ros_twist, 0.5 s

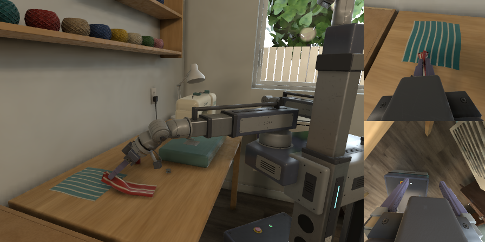R 460 -171 -12, 0 0 -100, 0 -100 0, 80. L 127 843 56, 34 61 -71, 88 -48 0, 6. Camera -635 917 436, 89 -39 -24, -40 -92 2

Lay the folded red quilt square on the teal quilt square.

right_twist: {linear: {x: 0.000, y: 0.000, z: 0.000}, angular: {x: 0.00, y: 0.00, z: 0.00}}
right_gripper: {position: 0.080}
left_twist: {linear: {x: 0.129, y: 0.119, z: 0.003}, angular: {x: 0.02, y: -0.01, z: -0.28}}
left_gripper: {position: 0.000}
